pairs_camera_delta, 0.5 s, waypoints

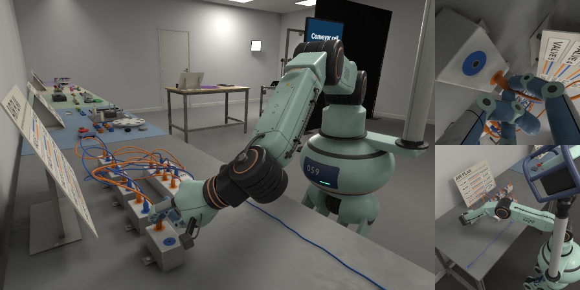R -121 156 559, -75 43 50, -45 -89 8, 15, tips 0 28 103, 13 3 144, -4 4 140. Base. Camera 390, 1 -95 -30

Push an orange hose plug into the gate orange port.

position x=+0 y=+3 z=+2 rotation rx=+0.2 ry=+0.2 rz=-0.3 grip=+17 thumb thumb_x=+0 thumb_y=+0 thumb_z=+0 index index_x=+11 index_y=+7 index_z=-2 middle middle_x=-13 middle_y=+7 middle_z=+1 | base forward=+0 left=+0 turn_left=+0.0
